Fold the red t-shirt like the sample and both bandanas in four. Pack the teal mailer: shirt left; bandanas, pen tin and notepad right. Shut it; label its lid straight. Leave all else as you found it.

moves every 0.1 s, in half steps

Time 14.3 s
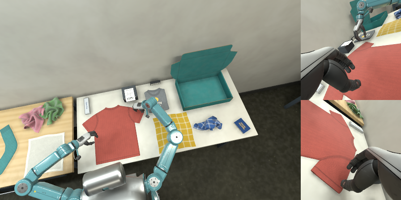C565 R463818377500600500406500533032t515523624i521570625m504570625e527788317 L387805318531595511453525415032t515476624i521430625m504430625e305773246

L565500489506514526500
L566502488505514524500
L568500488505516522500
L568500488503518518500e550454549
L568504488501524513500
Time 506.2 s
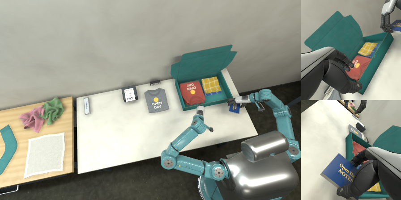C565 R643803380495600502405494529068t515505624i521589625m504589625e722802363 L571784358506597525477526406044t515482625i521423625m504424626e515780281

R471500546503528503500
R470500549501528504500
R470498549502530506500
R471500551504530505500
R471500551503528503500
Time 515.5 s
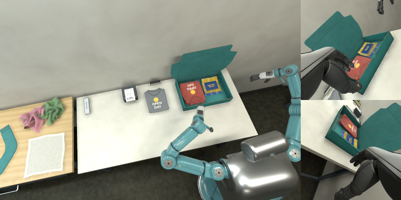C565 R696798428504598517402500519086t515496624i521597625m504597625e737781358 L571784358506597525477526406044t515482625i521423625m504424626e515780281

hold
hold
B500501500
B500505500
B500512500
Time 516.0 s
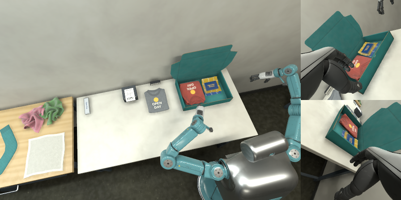C565 R695798428504599517402501519086t515496624i521597625m504597625e736781358 L570784358506597525477526406044t515482625i521423625m504424626e514780281

B500520500
B499526500
B499532500
B499537500
B499542500
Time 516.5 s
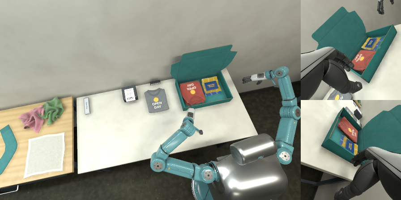C565 R678798424504599517402501519086t515496624i521597625m504597625e721781355 L553784354506597525477526406044t515482625i521423625m504424626e499780278

B499548500
B499553500
B499556500
B499560500
B499563500
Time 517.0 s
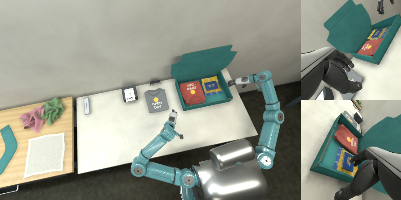C565 R648798417504599517402501519086t515496624i521597625m504597625e691781348 L523784347506597525477526406044t515482625i521423625m504424626e469780271

B499566500
B499568500
B498570500
B498571500
B499571500
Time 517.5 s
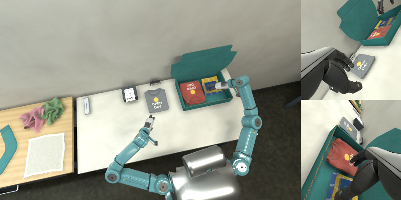C565 R610798408504599517402501519086t515496624i521597625m504597625e654781339 L484784338506597525477526406044t515482625i521423625m504424626e432780262

B499570500
B498569500
B498568500
B499566500
B499563500
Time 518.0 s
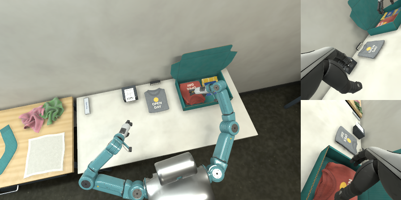C565 R573798399504599517402501519086t515496624i521597625m504597625e616781331 L447784329506597525477526406044t515482625i521423625m504424626e394780253

B499559500
B499556500
B499552500
B499547500
B499542500
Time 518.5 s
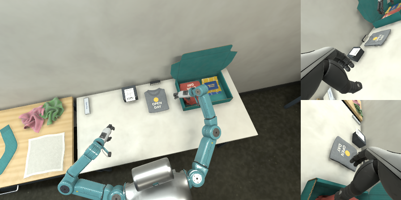C565 R544798393504599517402501519086t515496624i521597625m504597625e587781324 L419784323506597525477526406044t515482625i521423625m504424626e365780247

B499537500
B499531500
B499525500
B500518500
B500512500
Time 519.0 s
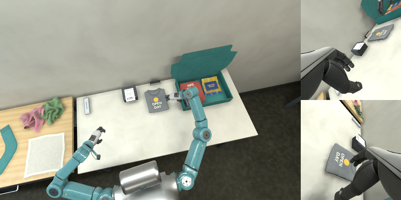C565 R530798389504598517402501519086t515496624i521597625m504597625e571781320 L405784319506597525477526406044t515482625i521423625m504424626e349780243

B500506500
B501504502
B503510506
R498500501 B506520512
B508530519
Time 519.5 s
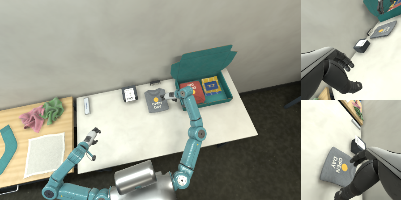C565 R518798391503599517401501516086t515496624i521597625m504597625e563781322 L395784318505597525479526406044t515482625i521423625m504424626e342780240

B510539525
B513546529
B514552532
B515557536
B516561539
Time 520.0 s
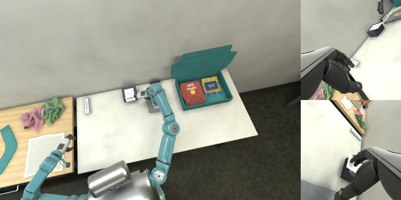C565 R465798394501599517400501504086t515496624i521597625m504597625e521781330 L352784306502597526491526404044t515482625i521423625m504424626e311780224

B517563540
B517564540
B516564540
B515562540
B515559538
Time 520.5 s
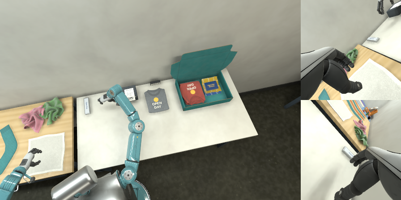C565 R398798388499599517401501488086t515496624i521597625m504597625e463781334 L300784283498597526506526404044t515482625i521423625m504424626e273780196

B514554534
B513548530
B511540526
B509532521
B507524515
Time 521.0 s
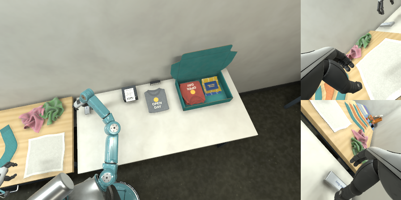C565 R356798378497599517402501478086t515496624i521597625m504597625e423781331 L269784264496597526516526405044t515482625i521423625m504424626e249780173

B505515510
hold
hold
hold
hold
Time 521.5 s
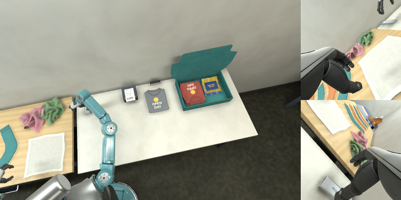C565 R352798377497599517403501477086t515496624i521597625m504597625e417781331 L266784262495597526517526405044t515482625i521423625m504424626e246780169

hold
hold
hold
R500506504t500506500i500495500m500494500
R498514512t500512500i500489500m500489500
R498524516t500504500i500499500m500499500
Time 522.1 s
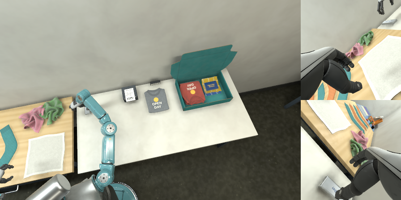C565 R351799378497599517403501477076t515501624i521593626m504592625e416782331 L266784262495597526517526405044t515482625i521423625m504424626e246780169

R497530520t500509500i500495500m500497500
R496534521t500501500i500498500m500498500
R496536521t500504500m500495500
R497538520t500502500i500496500m500495500
R497540520t500510500i500494500m500497500
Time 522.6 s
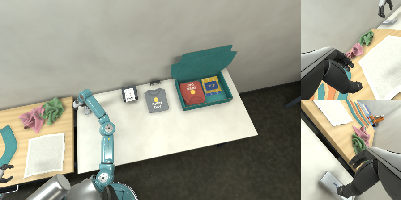C565 R350808384497599517403501477065t515507624i521588626m504587625e412785331 L266784262495597526517526405044t515482625i521423625m504424626e246780169

R496538517t500501500i500499500
R497538514t500506500i500496500m500497500
R498540516t500496500i500501500m501500500
R497540514
R498542512m500501500
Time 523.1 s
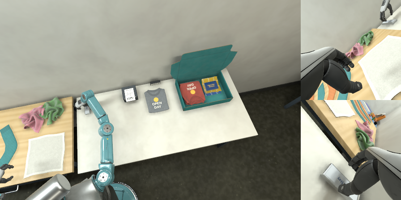C565 R350819388497599517403501477059t515510625i521584626m504585625e409788331 L266784262495597526517526405044t515482625i521423625m504424626e246780169

R498540512
R499540507
R498538505
R500530504
R501522502
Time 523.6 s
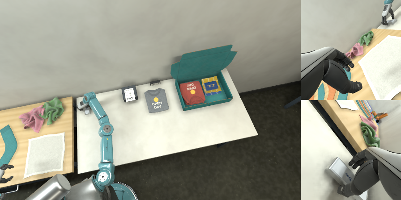C565 R349829390497599517403501477062t515508625i521585626m504585625e408793331 L266784262495597526517526405044t515482625i521423625m504424626e246780169

hold
R500504500
hold
hold
Rt500505500i500495500m500494500
Rt500511500i500489500m500489500
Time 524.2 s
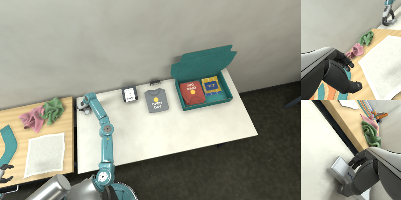C565 R349830390497599517403501477057t515510625i521583626m504583625e408794331 L266784262495597526517526405044t515482625i521423625m504424626e246780169

Rt500512500i500489500m500488500
Rt500511500i500488500m500488500
Rt500509500i500494500m500495500
Rt500503499i500497499m500499499
Rt501513497i500493498m500497498
Rt502522494i500487496m500494497
Rt502524494i500486497m500493498
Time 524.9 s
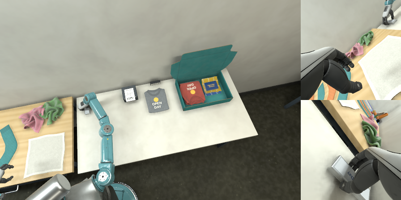C565 R349830390497599517403501477040t515519624i521573625m504574625e408794331 L266784262495597526517526405044t515482625i521423625m504424626e246780169

Rt501524494i499484496m500491498
hold
hold
Rm501491498
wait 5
R500490500
R500480500
R499474498
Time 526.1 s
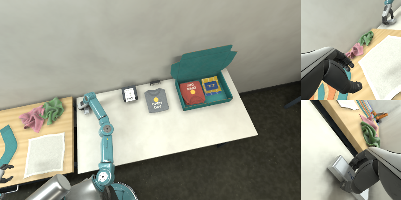C565 R349828390497599517403501477039t515519624i521573625m504574625e408793331 L266784262495597526517526405044t515482625i521423625m504424626e246780169

R501476497
R501476497
R499478498
R499486498
R500494500
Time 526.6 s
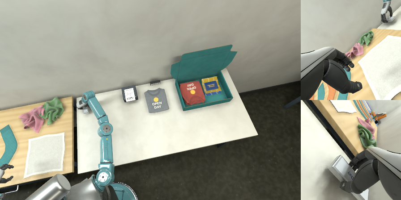C565 R349823389497599517403501477039t515519624i521573625m504574625e407790331 L266784262495597526517526405044t515482625i521423625m504424626e246780169

hold
hold
R500488496500502500500
R500474489500504500500
R500460485500506500500e528484500
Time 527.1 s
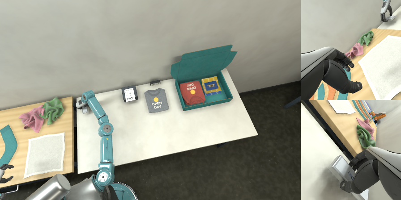C565 R349820389497599517402501478039t515519624i521573625m504574625e409790331 L266784262495597526517526405044t515482625i521423625m504424626e246780169

R503454480500508500500e534486499
R502452473500510500500e535490501
R500456472500512500500e534492499
R497462471500518500500
R496466469498524501500
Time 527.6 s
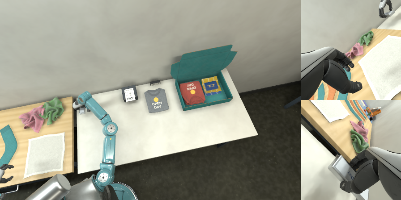C565 R349809382499598518401501489039t515519624i521573625m504574625e418786331 L266784262495597526517526405044t515482625i521423625m504424626e246780169

R492472464499526503500
R485474463501526502500
R481476463500528500500
R478478461500528500500
R476482462498528501500
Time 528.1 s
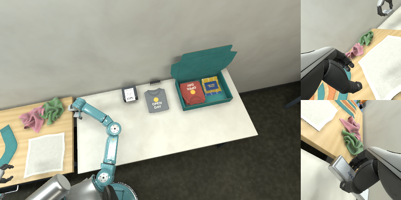C565 R346802372503598517401501515039t515519624i521573625m504574625e423785331 L266784262495597526517526405044t515482625i521423625m504424626e246780169

R476484462498528501500
R474488463500528500500
R475490465500528500500
R478494466500528500500
R478494468500528500500
